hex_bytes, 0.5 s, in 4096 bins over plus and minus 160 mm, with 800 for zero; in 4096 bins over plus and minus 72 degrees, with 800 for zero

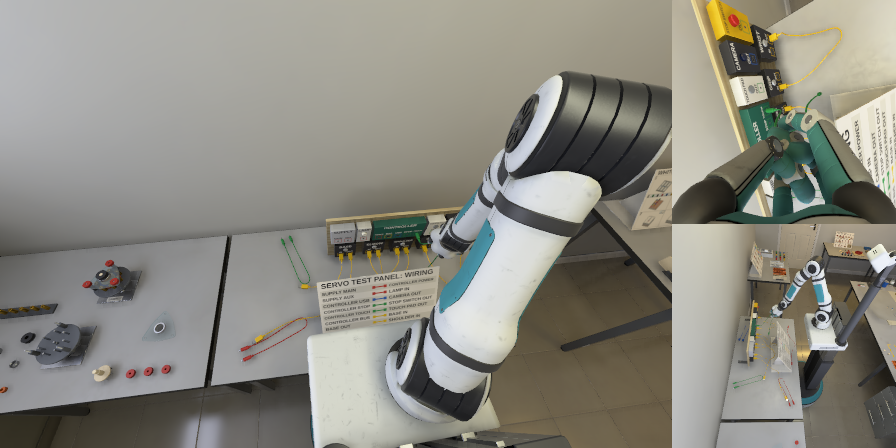R 358 750 474, 24 86 44, -85 41 -34, 18, tips 0 33 86, 5 -5 142, -5 -10 125, -6 3 142, 18 6 102. Base. Camera 1875, 0 80 60, 100 0 0

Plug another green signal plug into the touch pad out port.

8A68098307CE7CA79CDD4800800800800800800800800800800800800800800800800800800
